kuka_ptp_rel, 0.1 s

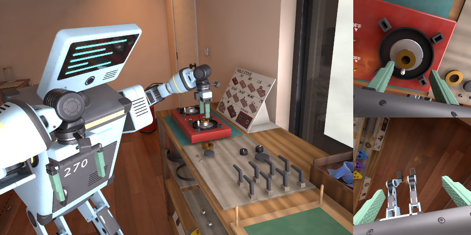R joints 136 45 -75 125 -62 104 -94, 352 -175 1110, 0 0 -100, 0 -100 0, 110. L joints -48 63 99 111 91 -114 46, 218 624 1024, 0 0 -100, 79 -61 0, 67. Torso joints 405. Base. Camera 929 -491 1479, -59 74 -33, 79 60 -8

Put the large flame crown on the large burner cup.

L: PTP_REL {A1 0.25, A2 1.59, A3 -0.55, A4 1.96, A5 1.03, A6 0.15, A7 4.45}
